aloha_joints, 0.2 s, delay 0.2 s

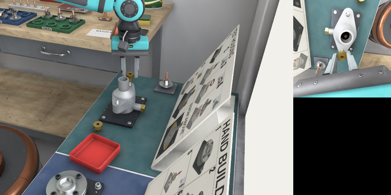R joints -32 6 97 0 76 -91, 619 345 112, 0 0 -100, -84 -54 0, 27. Camera 1038 -321 569, -39 72 -57, 87 49 3
[-0.554, 0.111, 1.701, -0.002, 1.329, -1.589, 0.25]

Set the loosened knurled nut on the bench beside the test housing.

[-0.543, 0.173, 1.628, 0.000, 1.341, -1.037, 0.00]
